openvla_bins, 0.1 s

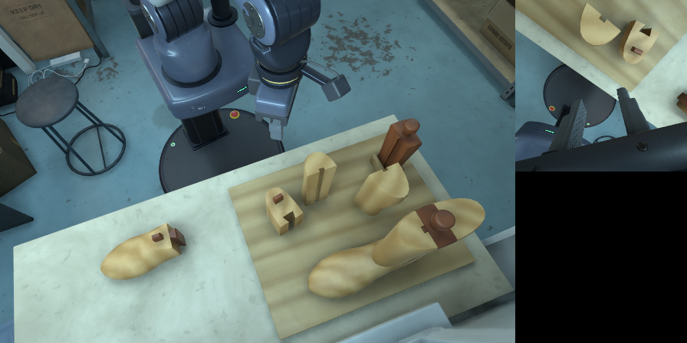R 39 -86 555, 6 43 90, -28 87 -40, 40. Base. Camera 708, -7 -44 -90

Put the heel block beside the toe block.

128 133 129 126 124 117 92 128 128 128
